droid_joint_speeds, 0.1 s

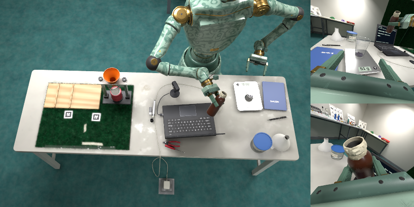R joints 74 44 -91 119 -1 -67 75, 588 -103 255, 93 31 -17, 35 -73 59, 53. L joints 7 72 -73 120 -82 -64 -25, 337 248 100, 89 -44 -9, -44 -90 0, 104. Torso joints 277. Base. Camera 1234 -589 1801, -42 7 -91, 17 99 0

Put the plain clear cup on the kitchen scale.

[0.06, 0.59, 0.35, 0.39, 0.63, -0.26, 0.35, 0.61, 0.00, 0.02, 0.01, 0.03, 0.01, 0.00, -0.01, 0.05, -0.008, 0.000, 0.000, 0.00]
